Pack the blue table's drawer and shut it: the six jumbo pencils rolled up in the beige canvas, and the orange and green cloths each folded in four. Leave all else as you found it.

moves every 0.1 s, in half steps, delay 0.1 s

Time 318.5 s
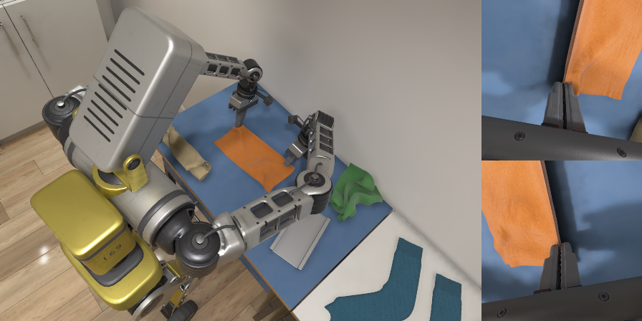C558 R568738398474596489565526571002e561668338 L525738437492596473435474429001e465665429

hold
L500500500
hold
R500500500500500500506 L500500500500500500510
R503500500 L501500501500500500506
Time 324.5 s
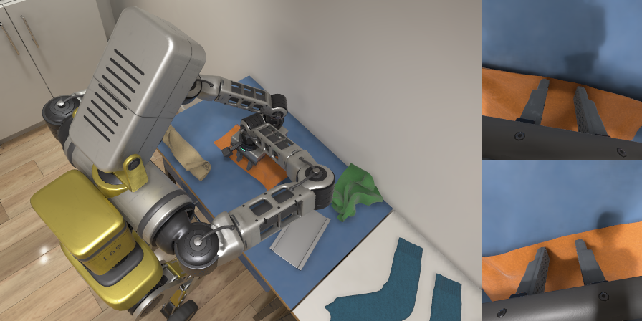C558 R531741397500600500426500568036e562661337 L549741417500600500574500432034e480666411

R500508500 L501510501
R500506500 L501504501
hold
hold
R500506500499500501494 L500504500500500500496
hold
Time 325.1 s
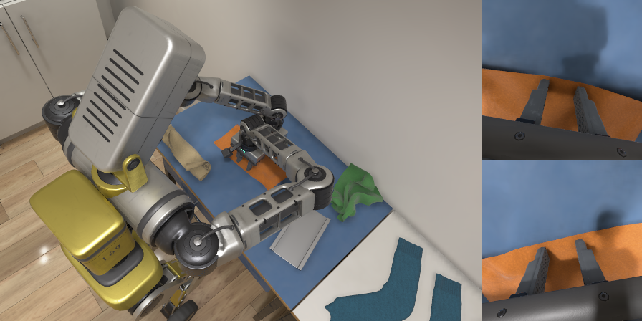C558 R531742397500600500426500568036e561661337 L549742417500600500574500433034e480667410

R500506500500500500500
hold
hold
R499506499500500500495 L500504500500500500495
hold
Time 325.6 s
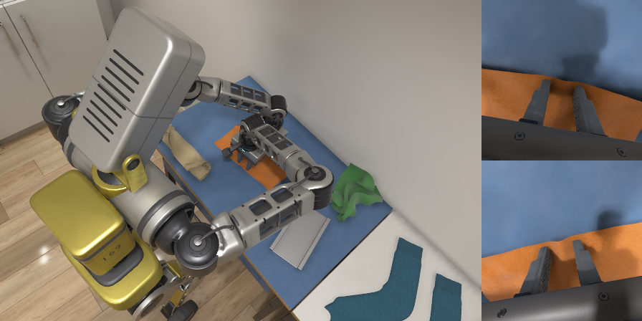C558 R531742397500600500426500568025e561661337 L549742417500600500574500433026e480667410

hold
R500506500499500501496 L499504501500500500496
hold
hold
R500506497500500500495 L500504500500500500495
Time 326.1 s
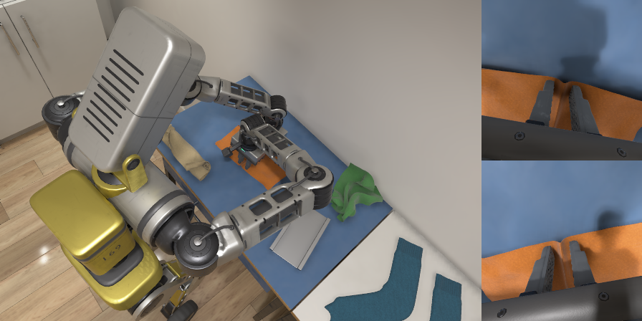C558 R530742397500600500426500568022e561661337 L549742417500600500574500433022e480666411

hold
hold
R500506500500500500495 L500504500500500500495
hold
hold
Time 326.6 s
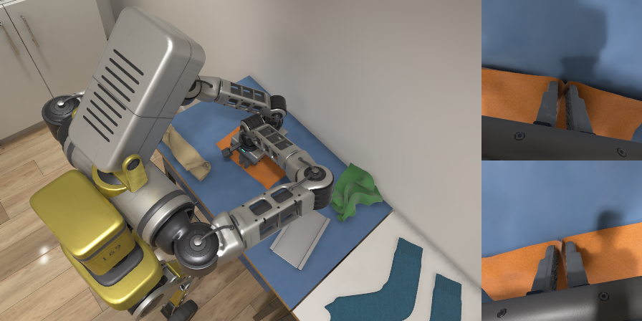C558 R530742397500600500427500568012e561661337 L549742417501600500574500433012e480666411

R499506499499500501497 L499504501500500500497
R499506499499500501497
hold
R500506497500500500497 L500504500499502501497
hold
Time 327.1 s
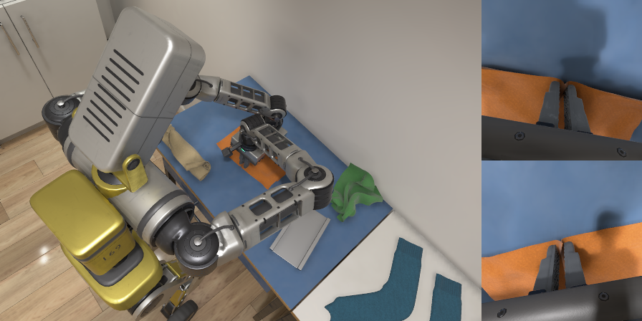C558 R530742397500600500427500568002e561661337 L549742417500600500574500433003e480666411

R501506499500500500505 L501504501501500501504
R500506500500500500495 L501504501501500501495
L500504500500500500500
hold
hold
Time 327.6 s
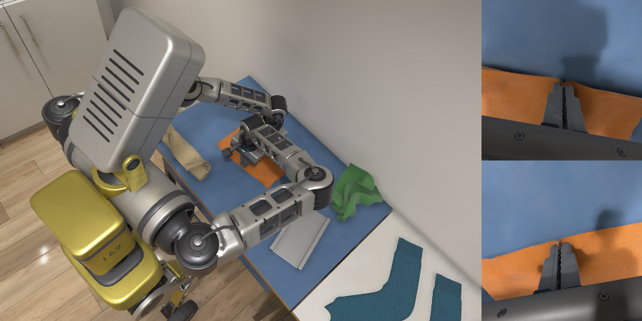C558 R531742397500600501427500568002e562661337 L549742417500600500574500432002e480667410

R500506497
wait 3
R499504499
R499500499 L500498500
R499492499 L500490500
R500478500 L501476501
R500464500 L500464500
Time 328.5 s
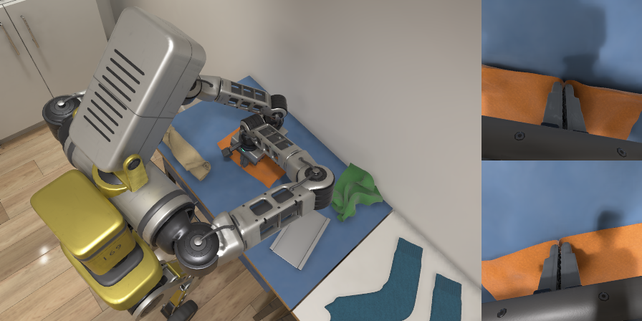C558 R530739397500600501427500568002e562660337 L549739417500600500574500432002e480665411

R500456497 L499458499
R501454499 L499454501
R500454500 L499454499
R497454500 L499454499
R496454498 L496454498
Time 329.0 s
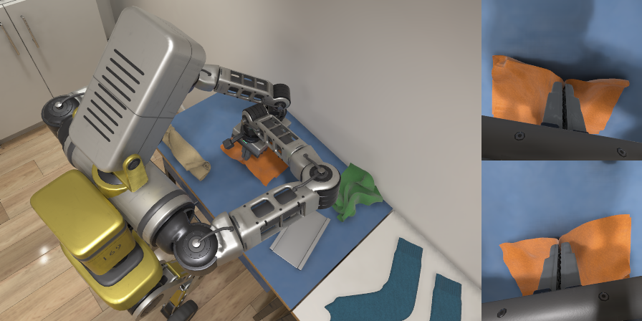C558 R530728397500600501427500568002e562655335 L549728416500600500574500432002e479658413

R496454498 L496452498
R493454495 L493454498
R490454495 L490456495
R487456498 L487456495
R485458498 L483456496
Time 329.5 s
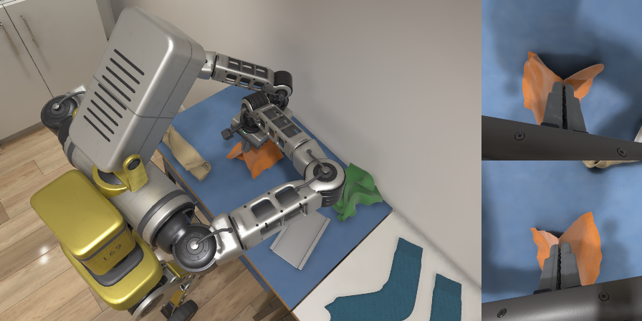C558 R528714396500600501427500568002e562647333 L547714416500600500574500432002e475648416

R476462497e490474507 L477460499
R470468500e485474513 L470468500
R463476507 L463476507
R457486512499498501500 L460486512
R460498518 L460500518
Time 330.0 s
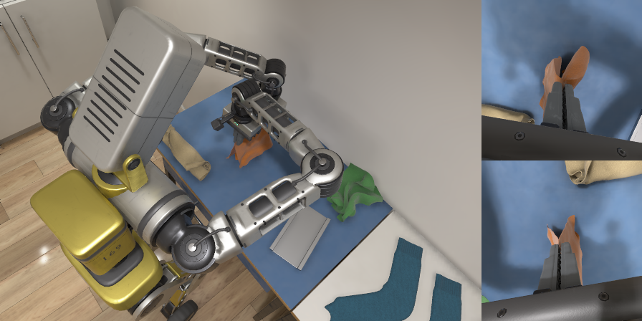C558 R519706397500600500426500567002e558642337 L538706417500600500574500432002e467640423

R462510524 L462510524
R465518527 L465518527
R466520528 L465520527e471494521
R466518528503500500500 L466518528501500501500
R466516528504500502500 L466514528503500503500
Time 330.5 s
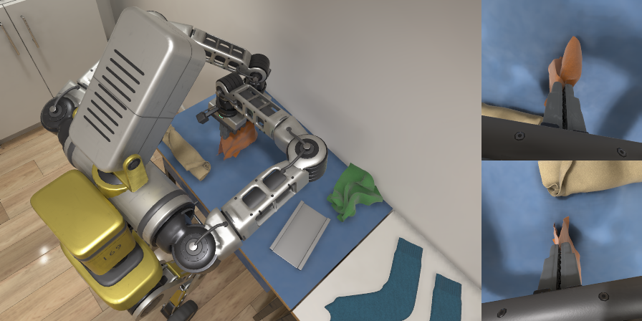C558 R509710404500600500426500567002e552644347 L528710424500600500574500432002e458638430

R468516530504500504500 L466516531503500503500
R468518530504500504500 L466518531504500504500
R468522530503500503500 L468522530
R469524528503500503500 L470524527503500503500
R470526527503500503500 L470526527503500503500
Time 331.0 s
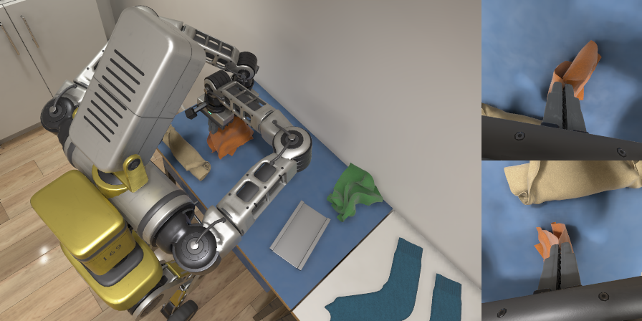C558 R500715412497600503426496567002e545649354 L519715432497600503574505432002e451640435

R472528526503500503500 L470528527503500503500
R472530526503500503500 L472530526503500503500
R473530524504500504500 L473530524503500503500
R475532523 L473532524503500503500
R473532524504500502500 L475532523503500503500
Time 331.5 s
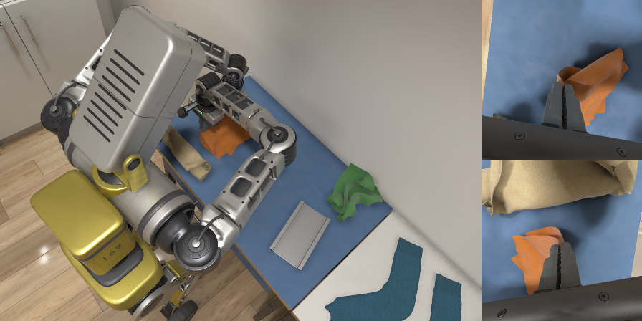C558 R492724419494600505426492567002e539655360 L511724439494600506573508432002e447643438

R473532524504500502500 L475534523503500503500
R476534522503500503500 L475534523503500503500
R476536522 L476534522
R476534522 L478534520
R479532519 L479532519
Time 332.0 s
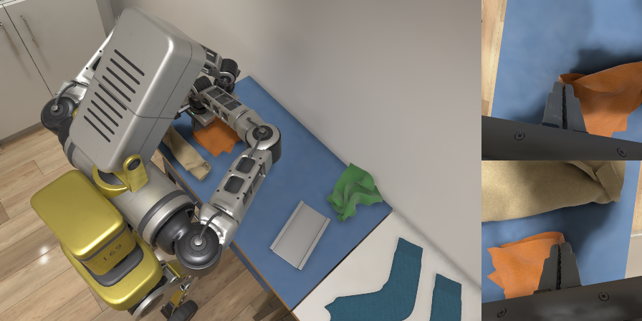C558 R486732425492599507427490567002e533661364 L505732445492599507573511433002e444646440

R484528518 L481528518
R487520512 L487522512e488520508
R491512508 L491514508e488520508
R497506503 Le493510504
hold
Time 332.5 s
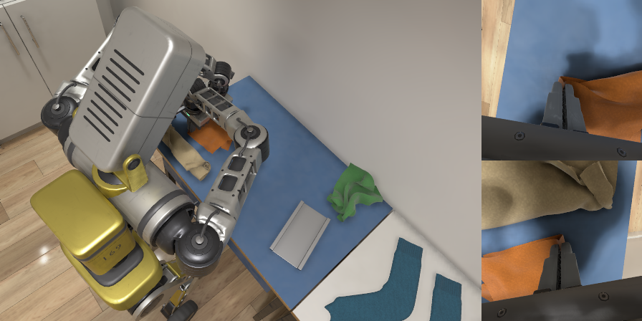C558 R482738429492599507427490567002e526666367 L501738448492599507573511433002e441651443

R500500500
L500500500
hold
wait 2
R503496497501500499500 L503494497501500499500
R507490496503500497500 L507486496502500496500
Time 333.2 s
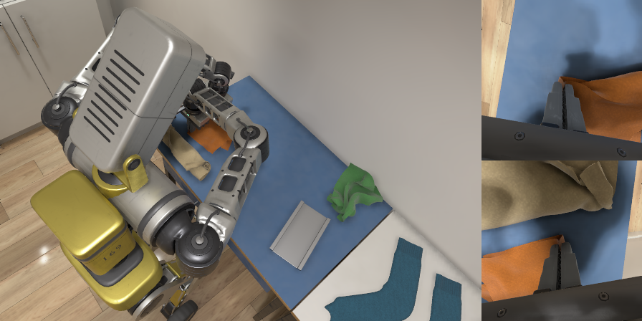C558 R482738429492599507427490567002e526666367 L501738448492599507573511433002e441651443

R515482492505500493500 L513476494505500493500
R517478489506500489500 L516466491508500490500
R522472488509500486500e515456492 L519456488509500486500
R522470488511502485500e515458492 L520452487509500483500
R523468490511502485500e512460492 L522452485511500485500
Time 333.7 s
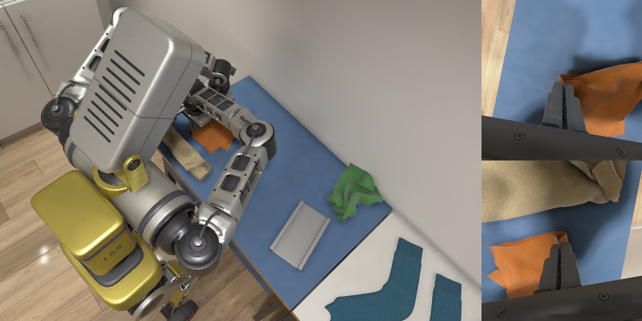C558 R487732426502599514426492567002e531657365 L505729446502599514574508433002e438644442

R523470490509500483500e510464491 L523452487511500485500
R525470488509500483500e506464492 L522454488511502485500
R524468491512502484500e508464490 L520450490511502482500
R524470491512502484500e505464490 L520450487512502484500
R526468493512502484500 L520450487512502484500
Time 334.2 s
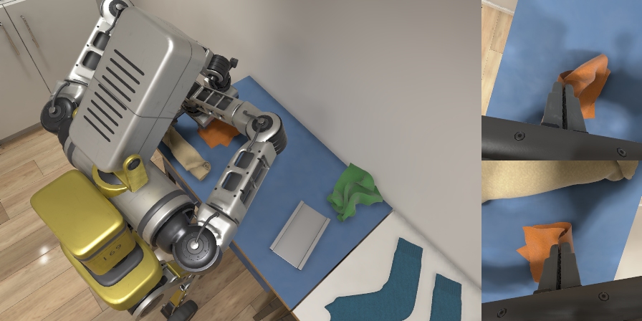C558 R493724423517596524426496567002e533646362 L511716442518596524574503433002e435636441

R527470494514502482500 L522450485514502482500
R527472494515502481500 L523450487515500481500
R529472493517500480500 L523452487518500481500
R533474494519500480500 L522452485521502481500
R534478496522500480500 L523452484522500480500
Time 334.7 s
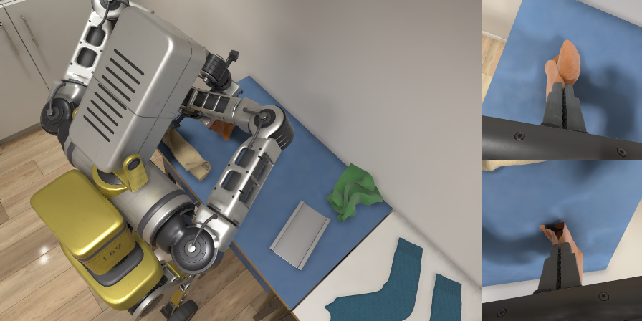C558 R501715421534586538426500567002e534637359 L517702438534586537574500432002e434629438

R536480497524500478500 L523456484524500478500
R534482499522500477500 L522460485524500478500e514476482
R533484500522500477500 L520462487524500478500e515478481
R531486501522500480500 L518468487522500480500
R527490503519500482500 L516476488519500482500
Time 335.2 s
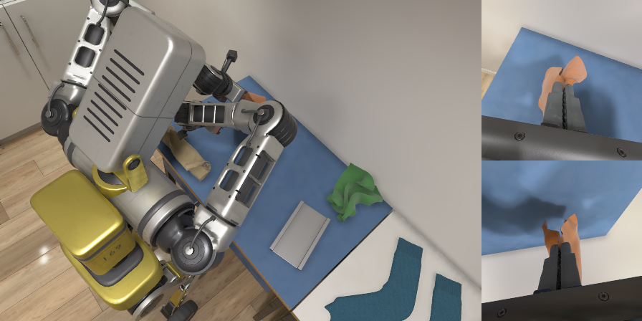C558 R511710421550567555426500567002e532632357 L523690434550567555574500432002e437624434

R520494501513502488500 L512484492513500488500
R513498502509500492500 L506492495509500492500
hold
hold
hold
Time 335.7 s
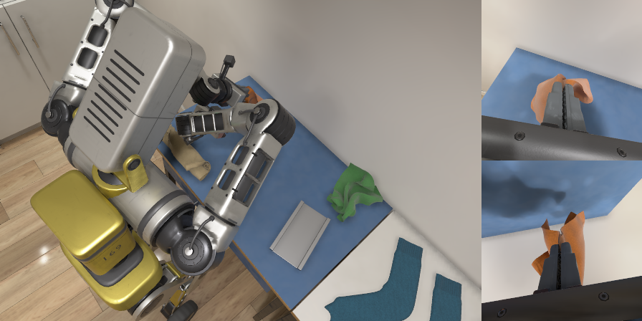C558 R515709421555557561426500567002e531632358 L525687432555557561574500432002e440623433

hold
hold
hold
hold
hold
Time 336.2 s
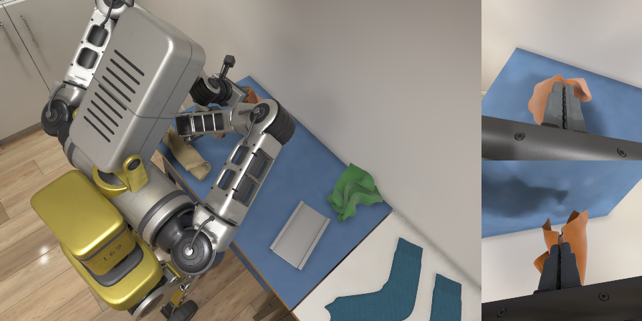C558 R515709421555557560426500567002e531632358 L525687432555557561574500432002e440623433

hold
hold
hold
hold
hold
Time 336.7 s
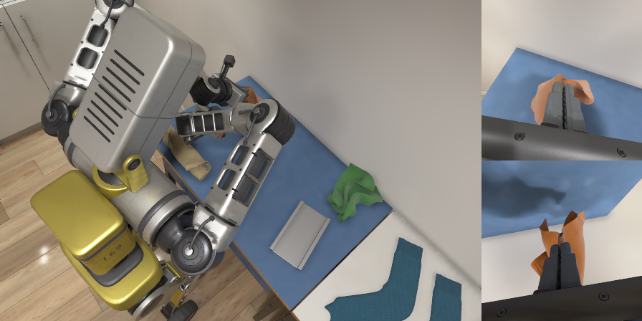C558 R515709421555557560426500567002e531632358 L525687433555557561574500432002e440623433

hold
R500500494497500503500 L502502496497500503500
R499500487494500505500 L505504493494500505500
R498498477488500511500 L508508488488500511500
R500496467482500516500 L509512481482500516500
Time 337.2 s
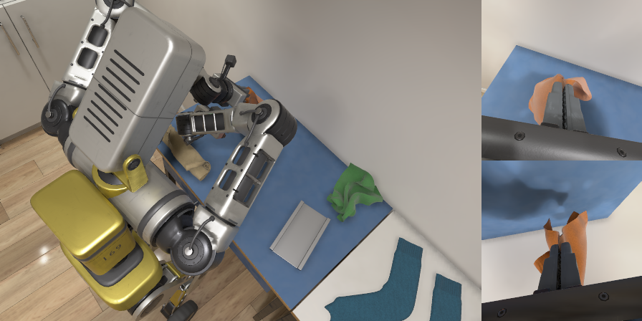C558 R514709419553561558426500567002e534631356 L526688432553561559574500433002e441623432

R500496462478502520500 L511514476479500519500
R499496460476502522500 L511516474476500522500e519498491
R496494463476500522500 L511514476476500522500
R497490464476500522500 L511512476476500522500
R497488467478500520500 L508512479478500520500
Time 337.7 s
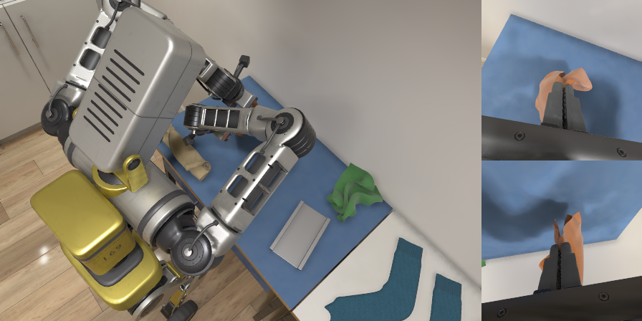C558 R514708410541579545426500568002e542628349 L529691426541579545574500433002e445624431

R497490473481500518500 L507512480481502518500
R499494482485500513500 L503508486485500511500
R499496490491500508500 L502504493491500508500
R499498496 L501502499
hold
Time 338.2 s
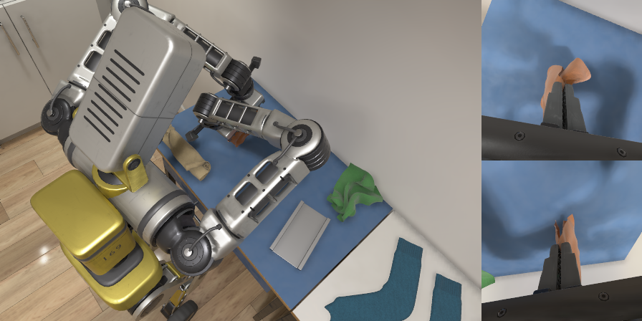C558 R513706404529590532426500568002e548628342 L530694421529590532574500432002e449627430

R501500499500500500500
hold
hold
hold
hold
hold
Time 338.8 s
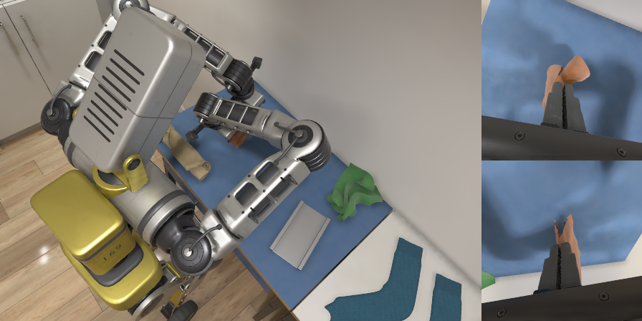C558 R514705403529590531426500568002e548628342 L530694421529591531573500432002e449627430

hold
hold
R497504503 L497504503500498500500
R494510505500498500500 L494510505
R490518509499496501500 L488518511500496500500
R487524512499494501500 L482526516500494500500
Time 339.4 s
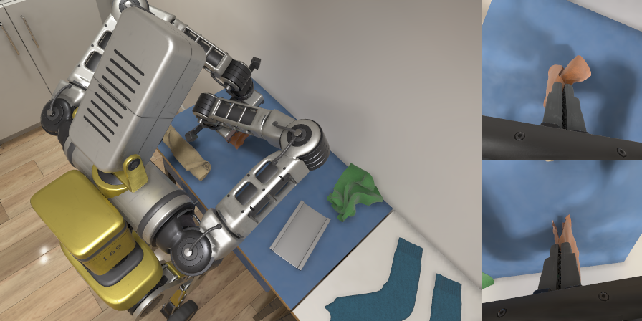C558 R513707404528591532426500567002e548628343 L529696422528591532574500433002e449628431

R484528515500492500500 L478530520499492501500
R481530518500490500500 L475530523499490501500
R479526519499488501500 L471526524499488501500
R479522519497486503500 L469524525497486503500
R478518517497484503500 L468522527497484503500
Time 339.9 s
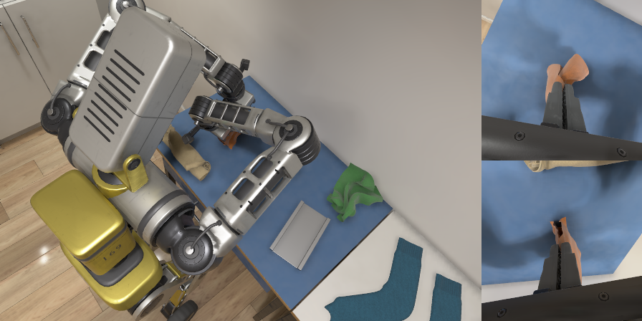C558 R508714409524591533420500560002e545633349 L522703428524591533580500441002e445630434

R478516517497484503500 L468522527494484503500e480502510
R476516519496484504500 L468522527494486503500
R476518519494486505500 L470522527496486504500
R478520517494488505500 L469526525495486507500
R479520516494488505500 L471528524494488508500
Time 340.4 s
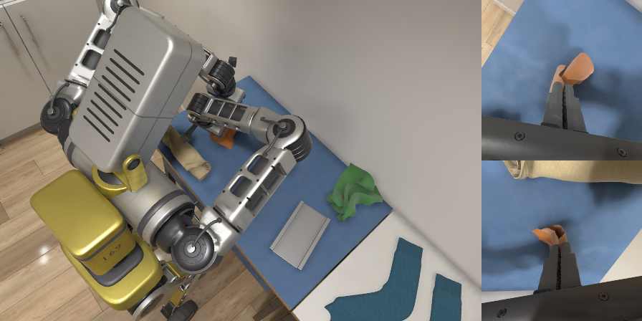C558 R501720414516594531412499547002e542639354 L513710436515594531589501454002e439633438

R478520517493488507500 L471530524493488507500
R478520517494488508500 L472530526493488507500
R478522517494490508500 L473530524493490507500
R479522516493490507500 L474530521493492507500
R481522518491490508500 L474530521491492508500
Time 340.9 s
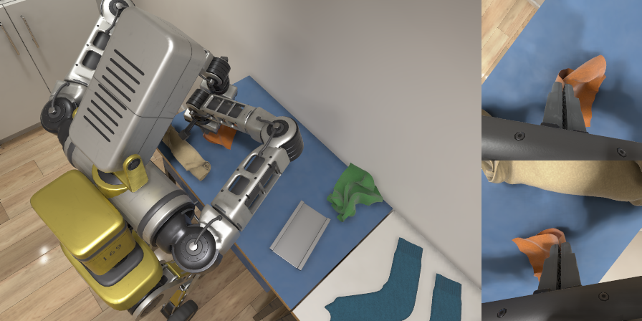C558 R495726419506596526407496537002e540646358 L505719443506596526593504463002e436638441

R479522519491492508500 L474532521491492508500
R481522518491494505500 L476534522491492505500
R479522516491494505500 L476534522490494507500
R479522516490494507500 L476532522490494507500
R481522518488496505500 L478532520488496505500
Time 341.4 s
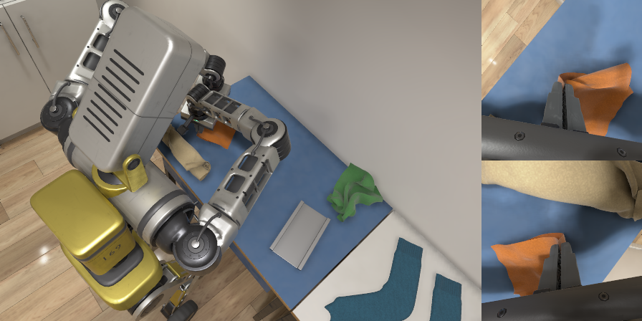C558 R489732424498599516405493532002e535655363 L498728449498599516595507468002e433645444

R481522518488496505500 L478534520487496504500
R481520518488496505500 L478534520487496504500
R482518516487498504500 L481530518490498504500
R484516515489498502500 L484526515490498504500
R488512511493498501500 L488520511491498502500
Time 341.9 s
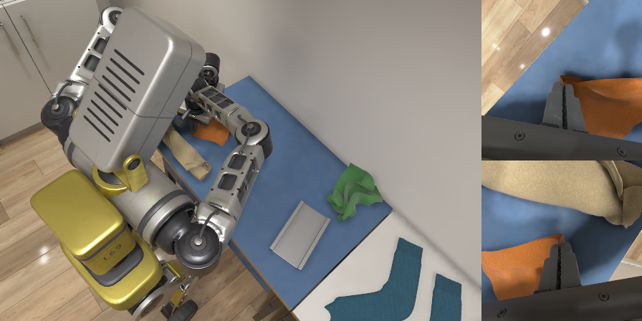C558 R484738428494600504405493530002e525663368 L492737454494600505595507470002e431651446

R494508508496500501500 L494512508
L498506504499500501500
hold
hold
hold
R500500500500500500510 L500500500500500500510
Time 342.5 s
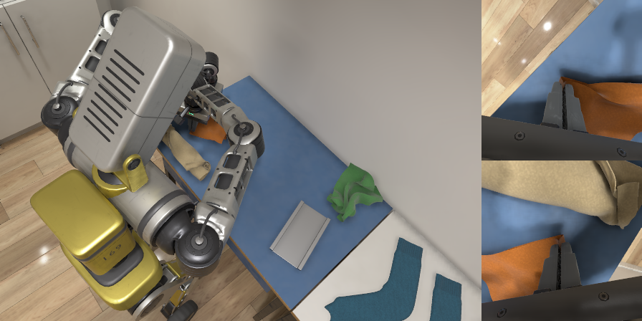C558 R483739429494600502405493530002e523664368 L492739455493600502595507470002e431653446

R500500500500500500506 L500500500500500500504
R497500500500500500507 L500500500500500500507
R493498501501500504500 L497500500
R491492502501500507512 L497500500500500500505
R493476495502500509500
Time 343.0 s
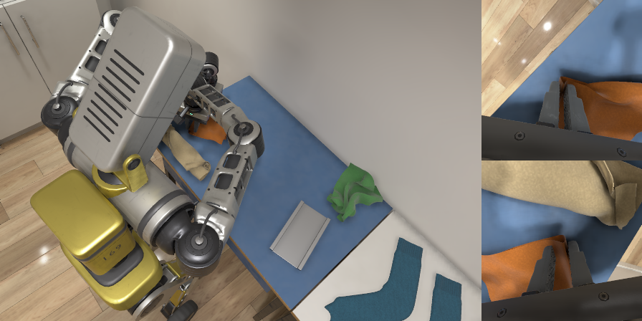C558 R482738430492600503405491530023e523664368 L491738455493600502595507470013e430653446

R499460487503500506507 L499500501500500500505
R515450475500500497500
R533448462496502490500 L496498501501500501500
R545454454495506491500e542448475 L491494502503500506500
R550466448496512496500 L486490505502500511500
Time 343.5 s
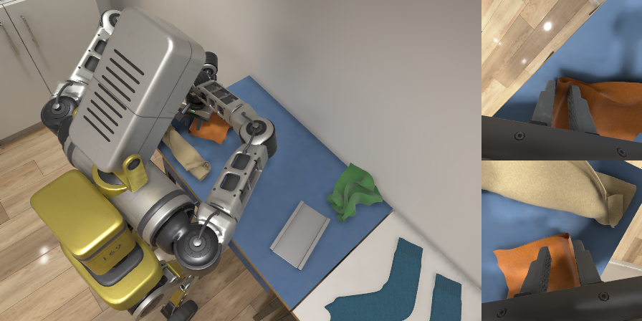C558 R487726423493600503405492531030e533653364 L490738455492600503595508470018e430652446

R553474449497514497500 L486488505504500513500
R555476447497516497500 L487486504504500510505
R555476447497516497500 L491480502500500503500e496484498
R553476446497514497500 L496474501499500496509e483478499
R553476446497514497500 L500472500498500491500
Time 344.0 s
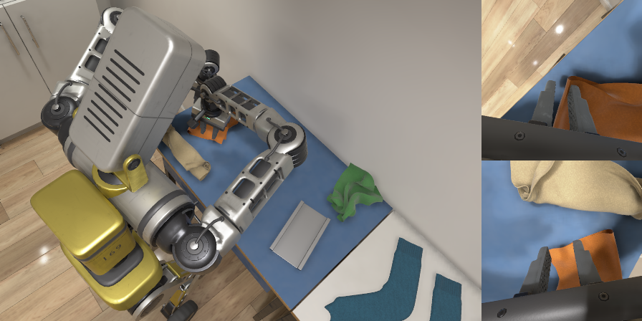C558 R500719410496600502410495543030e545646354 L487734456485599505594516470018e431650445

R555478447497514497500 L501472499498500491512
R556478449497516497500 L506472497498500491500
R557478450497516497500 L510472496496500493504
R559480452497514497500 L513476494497504494500
R562480455499514499503e530480438 L516478494500506497503
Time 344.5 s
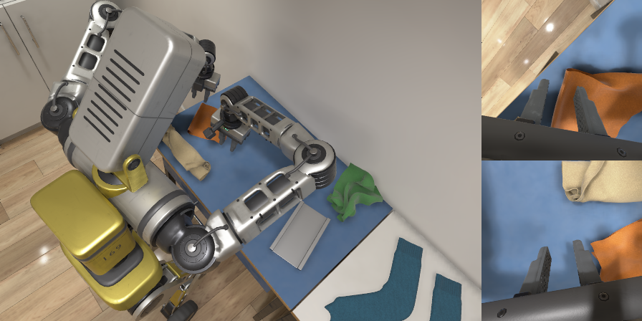C558 R517712394499600501418499557030e559640335 L489726456493600502595507469034e426646445

R564482458499514499500 L519478491499506499500
R567484461499514499506 L522480491499508499503
R570486464499514499500 L522484491499508499500
R569486466500514500503 L522482491499508499503
R569488466500512500500 L522482491499506499500
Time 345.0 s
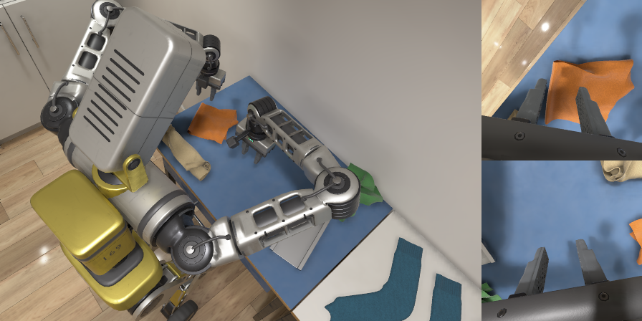C558 R536708383500600501426500568041e566638317 L494721453495600502593505463043e429644444

R571490468499512499504 L522482491499506499503
R574490471499514499500 L520484490500508497500
R574490471500514500503e506502454 L520484490500508497503
R572490469500512500500e504498453 L520482490499506499500
R572490469500512500504 L522482491499506499503
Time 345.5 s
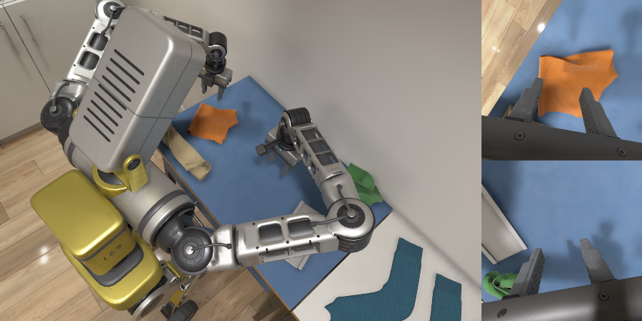C558 R556705374500600501435499576048e569640302 L500716451497600501590503456049e433642443

R571488471500514500500 L522482491499506499500
R571490471499514499503 L522482491499508499503
R572490469499514499500 L522482491500508497500
R572490469500514500504 L522484491500506497504
R572490469500512500500 L520482490500506500500
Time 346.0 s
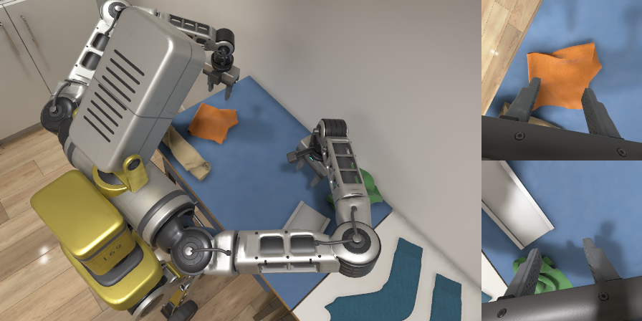C558 R576702366500600500446500584059e570642293 L506711448499600501587501450059e437641442

R568490471500512500500 L519482491500506500500
R553492478499510499500 L516486494499506499500
R536496486499506499500 L512492495499504499500
R517498492500504500500
R506498497500502500500
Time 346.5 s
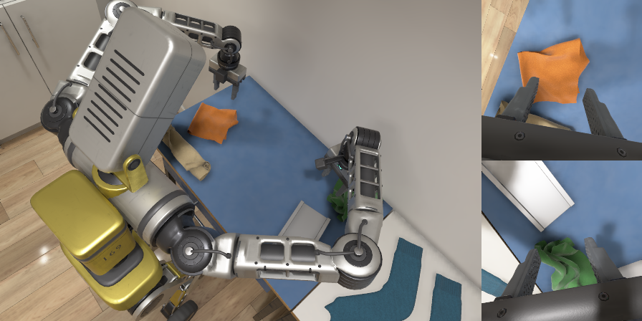C558 R590700359500600500454500589059e570644290 L511707446500600500584500446059e440640441

L500500500
hold
L499502499500502500497
L499510490500506500497
L498520483500512500493
